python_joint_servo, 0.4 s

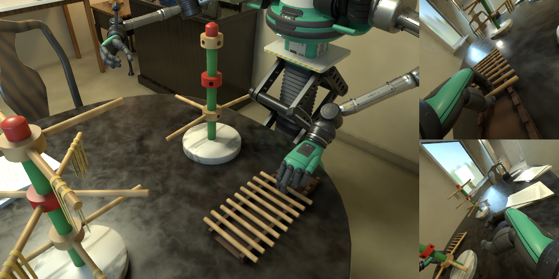R joints 63 50 -52 58 145 -57 -7, 638 -249 220, -11 96 -27, 99 11 1, 30, tips 15 24 124, 24 69 126, 6 69 125, -10 40 67, -21 39 59. L joints 81 81 -109 113 4 -37 93, 504 360 25, 26 3 -97, -96 -11 -26, 7, tips 15 -35 124, 23 -57 125, 6 -57 125, -10 -40 63, -21 -39 57. Torso joints 231. Base. Camera 1019 674 627, -50 -61 -61, -78 63 0
right.servo_j([1.100, 0.880, -0.915, 1.015, 2.531, -0.995, -0.116])
right.gripper.move(0.030)
right.move_thumb(0.015, 0.024, 0.124)
right.move_index(0.024, 0.069, 0.126)
right.move_middle(0.006, 0.069, 0.125)
right.move_ring(-0.010, 0.040, 0.067)
right.move_little(-0.021, 0.039, 0.059)
left.servo_j([1.421, 1.418, -1.906, 1.979, 0.077, -0.638, 1.624])
left.gripper.move(0.007)
left.move_thumb(0.015, -0.035, 0.124)
left.move_index(0.023, -0.057, 0.125)
left.move_middle(0.006, -0.057, 0.125)
left.move_ring(-0.010, -0.040, 0.063)
left.move_little(-0.021, -0.039, 0.057)
torso.move(0.231)
base.move(0.000, 0.000, 0.000)

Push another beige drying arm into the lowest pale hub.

right.servo_j([1.101, 0.879, -0.915, 1.013, 2.531, -0.996, -0.116])
right.move_middle(0.006, 0.069, 0.126)
left.servo_j([1.479, 1.449, -1.859, 2.081, 0.223, -0.722, 1.493])
left.gripper.move(0.000)
left.move_thumb(0.016, -0.045, 0.120)
left.move_index(0.022, -0.051, 0.124)
left.move_middle(0.005, -0.051, 0.123)
left.move_ring(-0.010, -0.040, 0.059)
left.move_little(-0.020, -0.039, 0.054)
